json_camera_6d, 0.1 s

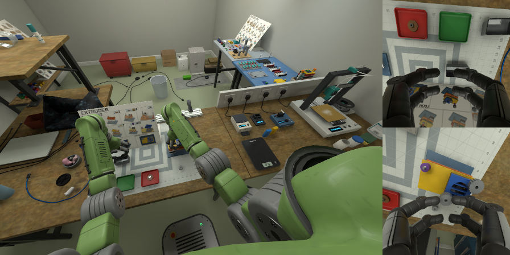R -74 107 789, 7 71 70, 83 -43 35, 19, tips 19 -18 130, 18 17 131, -18 12 128, -18 -13 129. L -388 147 715, 3 62 78, -96 23 -15, 22, tips 18 19 131, 18 -19 131, -18 -19 131, -18 19 131. Base. Camera 789, 0 -63 -78
{"right": {"position": [-0.074, 0.107, 0.789], "rotation": [-0.548, -0.559, 0.623, 0.833, -0.430, 0.347], "gripper": 0.019, "thumb": [0.019, -0.018, 0.130], "index": [0.018, 0.017, 0.131], "middle": [-0.018, 0.012, 0.128], "ring": [-0.018, -0.013, 0.129]}, "left": {"position": [-0.388, 0.147, 0.715], "rotation": [0.273, 0.747, -0.606, -0.961, 0.234, -0.145], "gripper": 0.022, "thumb": [0.018, 0.019, 0.131], "index": [0.018, -0.019, 0.131], "middle": [-0.018, -0.019, 0.131], "ring": [-0.018, 0.019, 0.131]}, "base": [0.000, 0.000, 0.000]}

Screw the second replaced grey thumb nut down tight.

{"right": {"position": [-0.084, 0.110, 0.787], "rotation": [-0.059, -0.685, 0.726, 0.998, -0.045, 0.039], "gripper": 0.003, "thumb": [0.019, -0.015, 0.129], "index": [0.018, 0.009, 0.128], "middle": [-0.018, 0.011, 0.128], "ring": [-0.018, -0.011, 0.129]}, "left": {"position": [-0.389, 0.147, 0.715], "rotation": [0.273, 0.747, -0.606, -0.961, 0.233, -0.146], "gripper": 0.022, "thumb": [0.018, 0.019, 0.131], "index": [0.018, -0.019, 0.131], "middle": [-0.018, -0.019, 0.131], "ring": [-0.018, 0.019, 0.131]}, "base": [0.000, 0.000, 0.000]}
